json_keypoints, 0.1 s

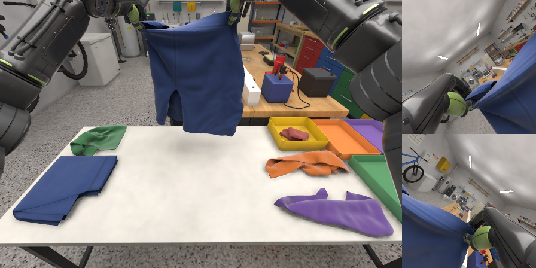R 748 -91 571, 57 9 -82, 81 13 57, 0, tips 17 42 123, 21 58 126, 4 55 125, -13 50 122, -27 53 109. L 747 184 554, 65 -9 -75, -75 10 -66, 0, tips 18 -42 123, 21 -58 125, 4 -55 124, -13 -52 122, -28 -55 109. Base. Head 0 38. Camera 113 0 621, 78 0 -62, 0 -100 0
{"right": {"points": [679.6, -102.1, 669.2, 739.6, -92.8, 565.2, 755.8, -90.2, 576.7], "thumb": [16.5, 42.5, 122.8], "index": [20.8, 57.5, 125.7], "middle": [4.1, 55.3, 124.9], "ring": [-12.6, 50.5, 121.6], "little": [-27.5, 53.1, 109.1]}, "left": {"points": [668.7, 194.1, 644.0, 739.7, 184.8, 547.2, 754.6, 182.9, 560.4], "thumb": [17.5, -41.9, 122.6], "index": [21.1, -58.2, 125.4], "middle": [4.0, -55.4, 124.0], "ring": [-12.8, -52.4, 121.6], "little": [-27.6, -54.7, 108.9]}, "base": [0.0, 0.0, 0.000], "head": [-0.001, 0.665]}

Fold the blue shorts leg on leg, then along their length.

{"right": {"points": [704.5, -109.6, 653.1, 771.6, -100.0, 553.6, 787.0, -97.6, 566.2], "thumb": [16.3, 50.5, 119.4], "index": [20.2, 48.5, 122.6], "middle": [4.3, 52.6, 123.7], "ring": [-12.6, 50.4, 121.6]}, "left": {"points": [696.3, 186.6, 623.9, 771.5, 178.5, 530.2, 785.8, 176.9, 544.0], "thumb": [16.7, -52.2, 118.6], "index": [20.5, -49.6, 122.4], "middle": [4.1, -53.8, 123.2], "ring": [-12.8, -52.3, 121.6], "little": [-27.5, -55.1, 108.9]}, "head": [-0.001, 0.667]}
